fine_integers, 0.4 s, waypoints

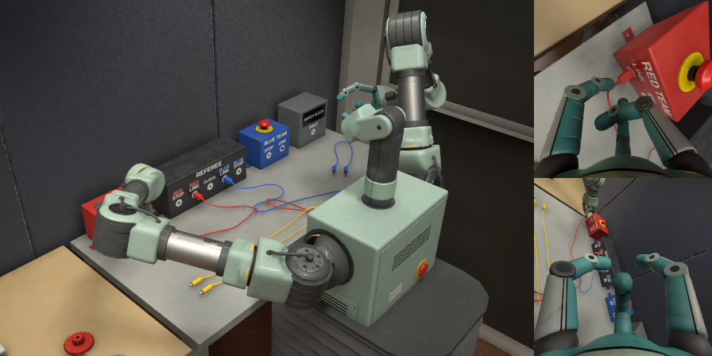R 350 -320 362, 69 71 -14, 69 -58 43, 35, tips 0 -28 140, 24 14 146, 18 -11 96. L 650 222 86, 50 0 -86, 86 0 50, 33, tips 0 -29 102, 20 -11 147, -19 -11 147. Base. Camera -474 884 1027, 57 -63 -53, -73 -68 1
35034,-32004,36194,-17911,-13015,-18951,3518,0,-2762,14029,2441,1410,14647,1793,-1083,9638,65004,22179,8580,19276,19173,5173,3348,0,-2876,10213,1990,-1140,14667,-1947,-1131,14685,0,0,0

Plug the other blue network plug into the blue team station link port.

36223,-34397,30017,-13755,-18496,-15048,3430,0,-2608,13981,2421,1388,14637,1824,-989,9493,56661,20673,14068,21751,15716,4271,3312,0,-2866,10219,2002,-1114,14703,-1963,-1150,14714,14,2,-4
